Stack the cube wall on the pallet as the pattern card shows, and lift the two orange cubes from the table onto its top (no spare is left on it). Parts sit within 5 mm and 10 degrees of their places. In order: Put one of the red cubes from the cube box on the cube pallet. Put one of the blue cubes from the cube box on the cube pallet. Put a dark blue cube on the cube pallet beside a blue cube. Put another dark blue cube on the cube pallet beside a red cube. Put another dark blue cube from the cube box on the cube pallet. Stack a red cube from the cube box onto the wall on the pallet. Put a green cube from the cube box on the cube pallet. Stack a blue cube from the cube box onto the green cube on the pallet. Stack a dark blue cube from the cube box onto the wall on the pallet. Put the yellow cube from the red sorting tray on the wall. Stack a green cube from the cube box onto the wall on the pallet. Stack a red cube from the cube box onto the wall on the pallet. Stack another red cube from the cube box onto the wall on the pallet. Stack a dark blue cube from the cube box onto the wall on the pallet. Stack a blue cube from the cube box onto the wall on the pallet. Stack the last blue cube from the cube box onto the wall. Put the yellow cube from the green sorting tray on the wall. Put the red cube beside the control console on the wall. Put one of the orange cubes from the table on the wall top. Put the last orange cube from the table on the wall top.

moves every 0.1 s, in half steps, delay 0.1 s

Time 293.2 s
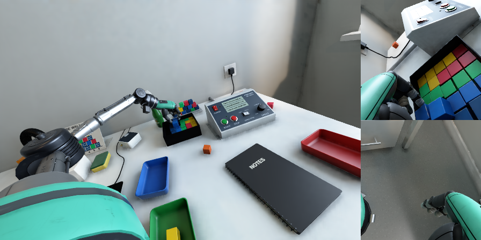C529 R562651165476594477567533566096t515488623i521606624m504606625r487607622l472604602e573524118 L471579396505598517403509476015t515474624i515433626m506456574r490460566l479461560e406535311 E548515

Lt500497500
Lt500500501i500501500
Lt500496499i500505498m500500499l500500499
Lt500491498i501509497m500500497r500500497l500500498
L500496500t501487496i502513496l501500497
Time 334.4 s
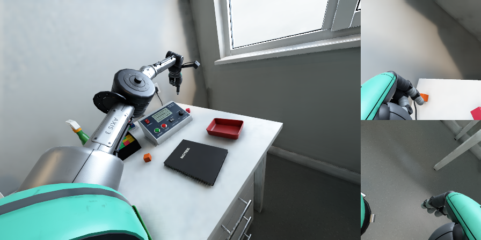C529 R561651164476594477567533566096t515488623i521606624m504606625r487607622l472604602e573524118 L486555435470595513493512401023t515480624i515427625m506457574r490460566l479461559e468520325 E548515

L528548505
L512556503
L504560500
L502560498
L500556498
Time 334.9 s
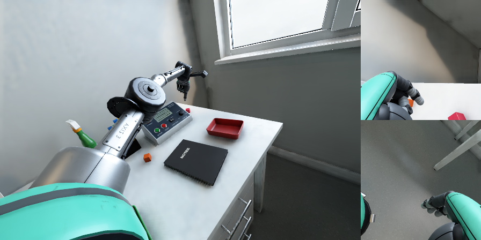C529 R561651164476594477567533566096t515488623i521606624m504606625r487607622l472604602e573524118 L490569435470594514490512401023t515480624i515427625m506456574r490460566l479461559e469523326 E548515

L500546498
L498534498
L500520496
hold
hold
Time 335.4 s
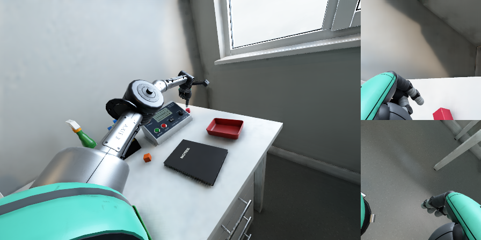C529 R561651164476594477567533566096t515488623i521606624m504606625r487607622l472604602e573524118 L490577435471594514490512401023t515480624i515427625m506456574r490460566l479461559e467524326 E548515

hold
hold
L498504502500502502500
L498510504500504504500
L498516504500504504500
L496520504502506504500
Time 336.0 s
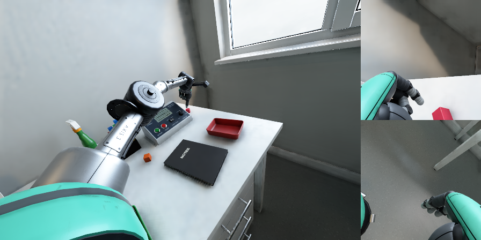C529 R561651164476594477567533566096t515488623i521606624m504606625r487607622l472604602e573524118 L490578435469594515488512401023t515480624i515427625m506456574r490460566l479461559e468526327 E548515

L494522504502506504500
L494522504500506506500
L498524502500504504500
L500524502500504502500
L498522500
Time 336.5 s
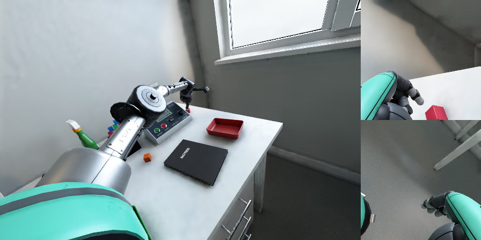C529 R561651164476594477567533566096t515488623i521606624m504606625r487607622l472604602e573524118 L489584436466593517484512402023t515480624i515427625m506456574r490460566l479461559e467528327 E548515

L498518500
L498512500
L500508500
L500504500
hold
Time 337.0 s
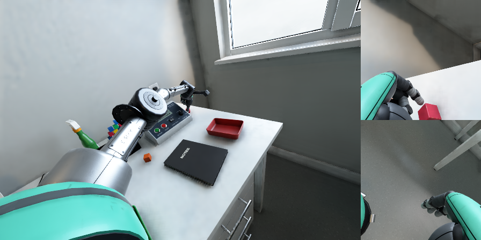C529 R561651164476594477567533566096t515488623i521606624m504606625r487607622l472604602e573524118 L489588436466593517483512402023t515480624i515427625m506456574r490460566l479461559e468530327 E548515

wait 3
Lt500498500i500502500
Lt500495500i500504500
Li500504500
Lt500496500i500504500
Lt500496500i500505500
hold
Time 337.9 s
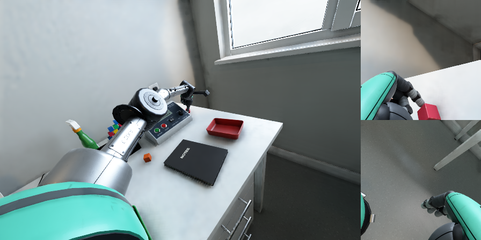C529 R561651164476594477567533566096t515488623i521606624m504606625r487607622l472604602e573524118 L489588436466593517483512402015t515474624i516432625m506456574r490460566l479461559e468530327 E548515

Lt500496500i500505500
Lt500501500i500501500
Lt500496499i500505499m500500499r500500499
Lt501491497i501510497m500500497r500500497l500499498
Lt501487496i501512496l501500497
Lt501488497m500500497r500500497
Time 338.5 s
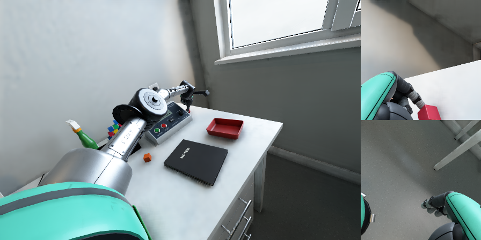C529 R561651164476594477567533566096t515488623i521606624m504606625r487607622l472604602e573524118 L489588436466593517483512402011t515472624i515436625m507456572r490460564l479461558e468530327 E548515

L500498500t501487497i502512497m500500497r500500497l501500497
L500490500m500500497r500500497
L502478498m500500497r500500497l500500498
L502462498m500500497r500500497l500500498
L502448498
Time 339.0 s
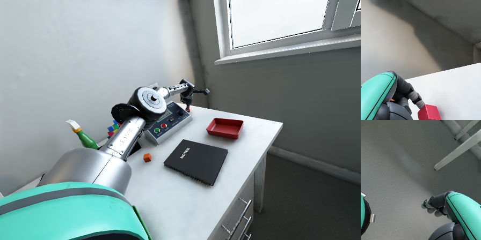C529 R561651164476594477567533566096t515488623i521606624m504606625r487607622l472604602e573524118 L489584436466593517483512402011t515472624i516436625m507456568r490460560l479461554e467528327 E548515

L504434500m500500497r500499497l500499498
L504424500
L502416498m500500497
L500412494
L494416492m500499498r500499499l500499499
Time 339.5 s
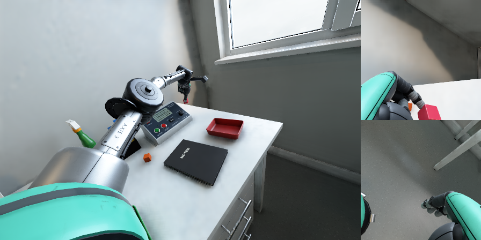C529 R561651164476594477567533566096t515488623i521606624m504606625r487607622l472604602e573524118 L490565436467593517483512402011t515472624i516436625m507456564r490459557l479460552e467522326 E548515

L484426489500498500500
L457446484500490500500
L429464481500482500500t500488497r499498499l500499500
L409480478500476500500
L405490476500474500500
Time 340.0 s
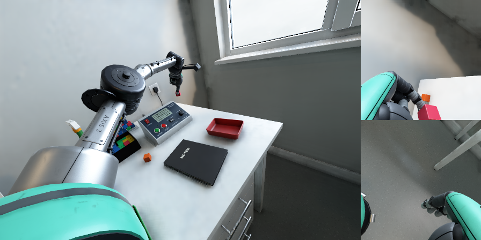C529 R561651165476594477567533566096t515488623i521606624m504606625r487607622l472604602e573524118 L477553432465593514493512401011t515472624i516436625m507455563r490457556l478458551e457511324 E548515

L405494476500474500500
L405494476498476500500
L405492478498476502500
L405492478500476502500
L405492476500476500500e457486484
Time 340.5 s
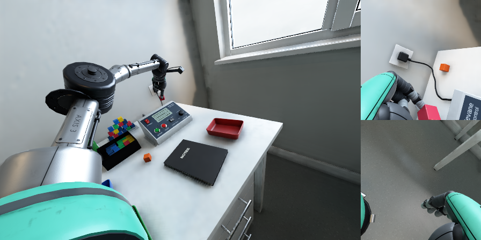C529 R561651164476594477567533566096t515488623i521606624m504606625r487607622l472604602e573524118 L453551427463593506514512402011t515472624i516436625m507455563r490457556l478458551e443506321 E548515

L401492474500476500500
L401492472498476500500
L401496470498476500500
L403500468500478502500
L405504466500478502500
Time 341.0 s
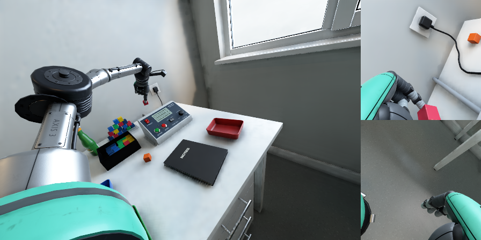C529 R561650164476594477567533566096t515488623i521606624m504606625r487607622l472604602e573524118 L428550421463593499534512407011t515472624i516436625m507455563r490457556l478458551e430505316 E548515

L405504466500478502500
L403504466500478500500
L403504466498478500500e463504480
L403504468498478500500
L403504470500478502500
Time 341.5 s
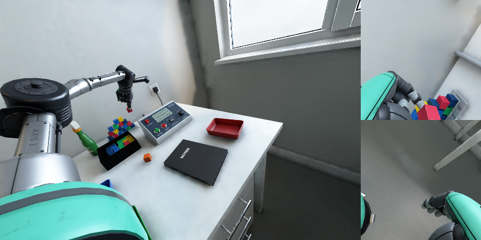C529 R562651165476594477567533566096t515488623i521606624m504606625r487607622l472604602e573524118 L404551413464593491551512415011t515472624i516436625m507455563r490457556l478458551e419506312 E548515

L403508472500478502500
L403506474500478502500t502488497
L407504478500480500500
L420506490500486500500
L436510503
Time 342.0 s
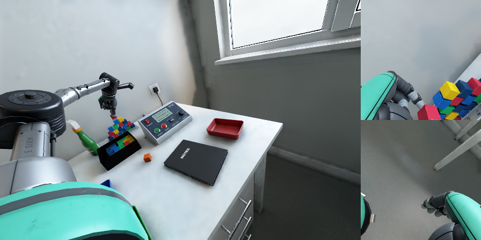C529 R562651165476594477567533566096t515488623i521606624m504606625r487607622l472604602e573525118 L381553409466593485565512425011t515472624i516436625m507455563r490457556l478458551e414511311 E548515

L449514512
L455518514
L465520512
L478520509
L490516506
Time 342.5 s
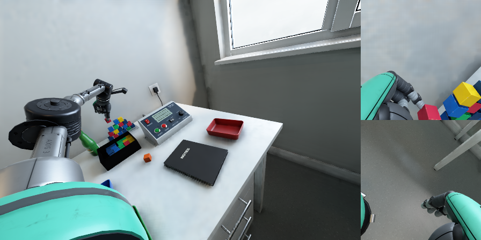C529 R562651165476594477567533566096t515488623i521606624m504606625r487607622l472604602e573524118 L371558412466593485565512425011t515472624i516436625m507455563r490457556l478458551e418518316 E548515

L498512502
hold
hold
hold
L502502500500498498500
L504504500502498494500
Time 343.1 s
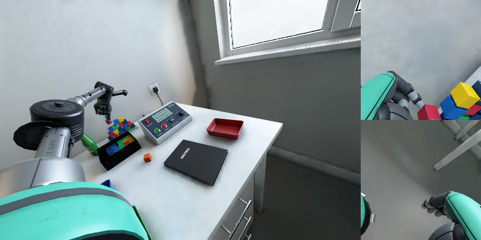C529 R562651165476594477567533566096t515488623i521606624m504606625r487607622l472604602e573524118 L371560412466593485565512425011t515472624i516436625m507455563r490457556l478458551e418519317 E548515

L502508502
L500510500
L500514500
L502514500
L500514500
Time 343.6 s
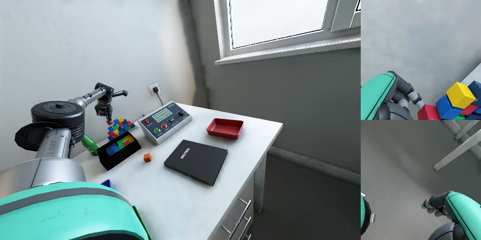C529 R562651165476594477567533566096t515488623i521606624m504606625r487607622l472604602e573525118 L371562412468594486566511426011t515472624i516436625m507455563r490457556l478458551e417520316 E548515

L500512500
L500510500
L500506500
hold
hold
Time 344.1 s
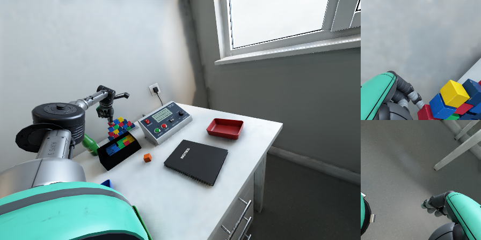C529 R562651165476594477567533566096t515488623i521606624m504606625r487607622l472604602e573524118 L371565412468594486566511426011t515472624i516436625m507455563r490457556l478458551e417521316 E548515

L500502500
L500504498
L498506498
L500504500
L500504500
hold
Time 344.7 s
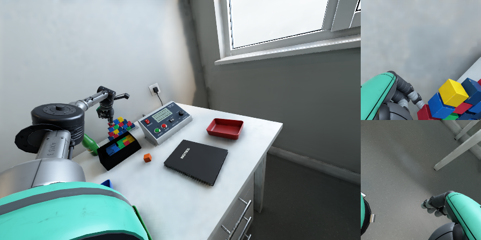C529 R562651165476594477567533566096t515488623i521606624m504606625r487607622l472604602e573525118 L371566412468594486566511426011t515472624i516436625m507455563r490457556l478458551e416521316 E548515

hold
Lt501491498i501509497
Lt500497499i500503499
Lt500501500i500499500
Lt500502500i500499500
Lt500502500i500498500
Lt500502500i500498500
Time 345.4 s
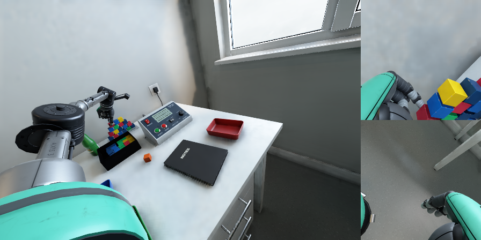C529 R562651165476594477567533566096t515488623i521606624m504606625r487607622l472604602e573524118 L371566412468594486566511426014t515474624i515434625m507455563r490457556l478458551e416521316 E548515

Lt500505500i500494500m500500502r500501501l500501501
Lt500505500m500501506r500501502l500500503
Lm500502507r500502506l500501504
Lm500501507r500501504l501503504
L500498500m499500506r501503504l501502505
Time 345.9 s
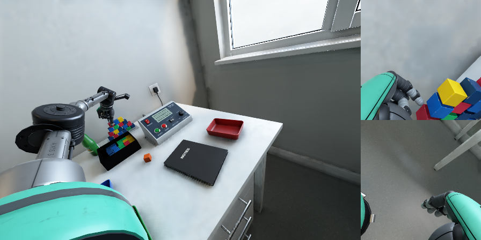C529 R562651165476594477567533566096t515488623i521606624m504606625r487607622l472604602e573524118 L371566412468594486566511426021t515479624i515428625m507457570r490459561l478460555e416521316 E548515

L500492500r500502503
L500482498r500501503
L502468496m500500501l500500502
L506458492m500500501r500499502
L517456487500504498500e489462477
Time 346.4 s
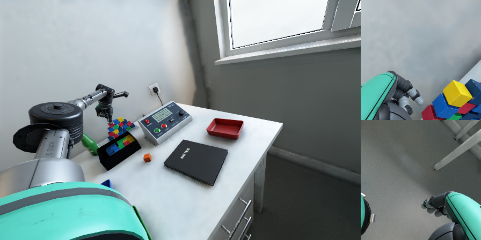C529 R562651165476594477567533566096t515488623i521606624m504606625r487607622l472604602e573524118 L372561412468594486566511426022t515479624i515427625m506457574r490461564l478461559e416519315 E548515

L525464477500506496500
L534474465502508494500r500500501
L542488458504512494500
L548496452506516492500
L555504444506518490500e466450420
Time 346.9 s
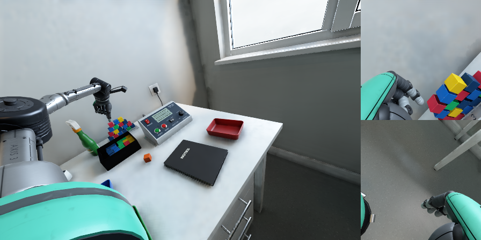C529 R562651165476594477567533566096t515488623i521606624m504606625r487607622l472604602e574525118 L379556404470595490560511421022t515479624i515427625m506457574r490460566l478461560e408510306 E548515

L561508439505518488500
L567510437505520488500
L571506439507520488500
L569504441507520488500
L565506443505520488500
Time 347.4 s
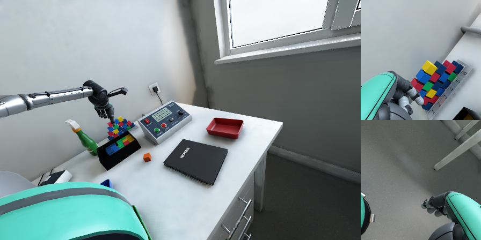C529 R561650164476594477567533566096t515488623i521606624m504606625r487607622l472604602e573524118 L396558387479598501546511412022t515479624i515427625m506457574r490460566l479461560e399498283 E548515

L565510445505520486500e473504437
L565516443503520484500e461530440
L565516441503520484500e457548442
L565516441501520484500e458558446
L565514441501520484500e462562448
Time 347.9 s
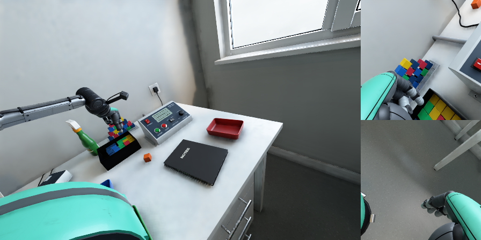C529 R561650164476594477567533566096t515488623i521606624m504606625r487607622l472604602e573524118 L412562372492599507532509406022t515479624i515427625m506457574r490460566l479461560e390505268 E548515

L565514439501520486500e466566450
L563514439503520486500e472570453
L561518443503520486500e480560455
L556522448501518486500
L552530452501516488500e492538466
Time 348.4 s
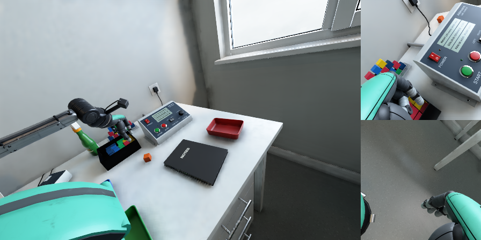C529 R561650164476594477567533566096t515488623i521606624m504606625r487607622l472604602e573524118 L427567357505600508517507402022t515479624i515427625m506457574r490460566l479461560e383520256 E548515

L544536460500510492500e491542476
L533540469
L523540477
L517538481
L511530486
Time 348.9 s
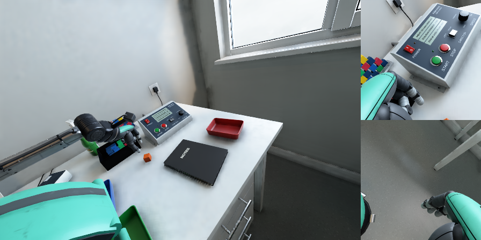C529 R561650164476594477567533566096t515488623i521606624m504606625r487607622l472604602e573524118 L435576349509599508513507401022t515479624i515427625m506457574r490460566l479461560e382525252 E548515

L506522490e498508498
hold
L502502498
hold
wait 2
L500504500
